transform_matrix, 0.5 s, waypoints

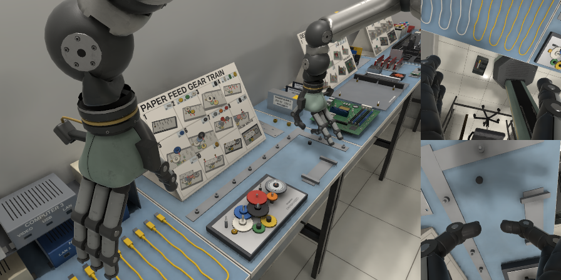R 402 -362 880, -3 2 -100, -92 39 3, 23, tips 0 -21 129, 23 102 129, 0 20 130, -23 102 129. L 474 340 1120, 0 0 -100, 0 -100 0, 126, tips 0 76 145, 23 -74 147, 0 -74 147, -23 -74 147. Base. Camera 233 533 1426, 44 -71 -55, -87 -49 -5
right matrix: -0.391 -0.920 -0.029 0.402 -0.920 0.391 0.019 -0.362 -0.006 0.034 -0.999 0.880; gripper: 0.023; thumb: 0.000 -0.021 0.129; index: 0.023 0.102 0.129; middle: 0.000 0.020 0.130; ring: -0.023 0.102 0.129
left matrix: 1.000 0.000 -0.002 0.474 0.000 -1.000 -0.001 0.340 -0.002 0.001 -1.000 1.120; gripper: 0.126; thumb: 0.000 0.076 0.145; index: 0.023 -0.074 0.147; middle: 0.000 -0.074 0.147; ring: -0.023 -0.074 0.147
base: 0.000 0.000 0.000

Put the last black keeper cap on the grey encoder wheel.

right matrix: -0.335 -0.942 -0.027 0.397 -0.942 0.335 0.010 -0.409 -0.001 0.029 -1.000 0.843; gripper: 0.024; thumb: 0.000 -0.022 0.129; index: 0.023 0.103 0.130; ring: -0.023 0.102 0.130
left matrix: 1.000 0.000 -0.002 0.474 0.000 -1.000 -0.001 0.339 -0.002 0.001 -1.000 1.120
